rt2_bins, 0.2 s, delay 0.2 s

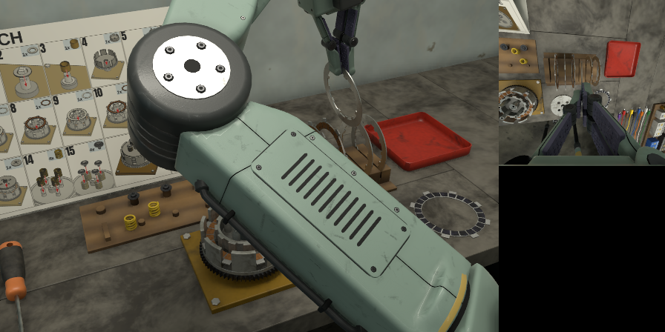R 705 -181 236, 0 -20 -98, -13 -97 20, 1. Base. Camera 167 286 538, 71 -41 -57, -51 -86 -3

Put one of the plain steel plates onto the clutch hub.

0 124 152 125 102 130 131 255 128 128 128
